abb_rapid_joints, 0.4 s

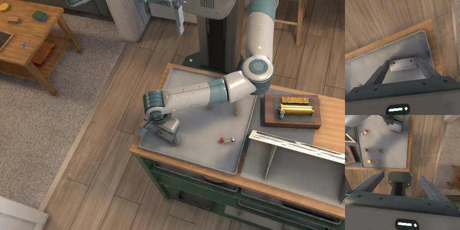R joints 111 11 -63 100 -62 115 -79, 442 11 1185, 0 0 -100, 0 -100 0, 128. L joints 89 21 -88 77 89 -92 49, 703 102 870, 0 0 -100, -12 -99 0, 96. Torso joints 610. Camera 1069 470 1955, -37 -31 -87, -43 89 -14
T_ROB_R: MoveAbsJ [110.9,10.5,-62.8,99.8,-62.0,114.8,-79.4], vmax, fine, tool0;
T_ROB_R: g_MoveTo 128.0;
T_ROB_L: MoveAbsJ [89.4,20.9,-87.8,76.6,88.9,-91.7,48.6], vmax, fine, tool0;
T_ROB_L: g_MoveTo 95.6;
Set_torso [609.9];

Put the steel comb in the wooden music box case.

T_ROB_R: MoveAbsJ [111.0,10.5,-62.8,99.9,-61.9,114.8,-79.3], vmax, fine, tool0;
T_ROB_L: MoveAbsJ [90.7,21.3,-87.2,77.4,89.8,-93.1,47.9], vmax, fine, tool0;
T_ROB_L: g_MoveTo 88.8;
